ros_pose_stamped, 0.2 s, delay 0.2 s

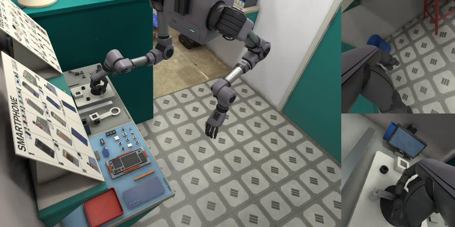R 428 -300 902, 4 -2 -100, 86 -51 5, 2, tips 15 34 108, 22 56 109, 5 45 62, -12 43 56, -28 40 51. L 82 305 826, -33 10 -94, -94 7 34, 96, tips 15 12 123, 26 -105 124, 5 -106 125, -16 -106 122, -40 -102 103. Base. Camera 900 721 1857, -50 -46 -73, -72 69 5
right_pose: {position: {x: 0.4279, y: -0.3002, z: 0.9019}, orientation: {x: 0.870, y: 0.493, z: 0.014, w: 0.019}}
right_gripper: {position: 0.0018}
right_thumb: {thumb_x: 0.0148, thumb_y: 0.0338, thumb_z: 0.1077}
right_index: {index_x: 0.0217, index_y: 0.0564, index_z: 0.1094}
right_middle: {middle_x: 0.0050, middle_y: 0.0449, middle_z: 0.0622}
right_ring: {ring_x: -0.0118, ring_y: 0.0426, ring_z: 0.0556}
right_little: {little_x: -0.0278, little_y: 0.0405, little_z: 0.0507}
left_pose: {position: {x: 0.0821, y: 0.3051, z: 0.8256}, orientation: {x: 0.663, y: -0.728, z: -0.152, w: 0.090}}
left_gripper: {position: 0.0960}
left_thumb: {thumb_x: 0.0150, thumb_y: 0.0120, thumb_z: 0.1231}
left_index: {index_x: 0.0259, index_y: -0.1054, index_z: 0.1244}
left_middle: {middle_x: 0.0050, middle_y: -0.1062, middle_z: 0.1253}
left_ring: {ring_x: -0.0161, ring_y: -0.1064, ring_z: 0.1217}
left_little: {little_x: -0.0397, little_y: -0.1020, little_z: 0.1032}
base: {forward: 0.0000, left: 0.0000, turn_left: 0.000}

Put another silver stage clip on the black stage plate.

right_pose: {position: {x: 0.4274, y: -0.2997, z: 0.8981}, orientation: {x: 0.871, y: 0.491, z: 0.017, w: 0.017}}
right_gripper: {position: 0.0000}
right_thumb: {thumb_x: 0.0164, thumb_y: 0.0413, thumb_z: 0.1045}
right_index: {index_x: 0.0207, index_y: 0.0486, index_z: 0.1051}
right_ring: {ring_x: -0.0116, ring_y: 0.0427, ring_z: 0.0555}
right_little: {little_x: -0.0274, little_y: 0.0398, little_z: 0.0514}
left_pose: {position: {x: 0.0822, y: 0.3050, z: 0.8256}, orientation: {x: 0.663, y: -0.728, z: -0.152, w: 0.090}}
